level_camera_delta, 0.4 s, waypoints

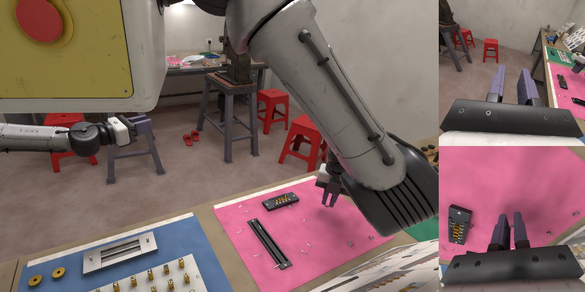R 345 499 553, 0 100 0, 88 0 -48, 10. L -219 333 691, 77 0 64, 64 0 -77, 24. Base. Camera 554, 2 51 86, 100 -3 0

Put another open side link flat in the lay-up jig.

R430499534500449500499 B500500500
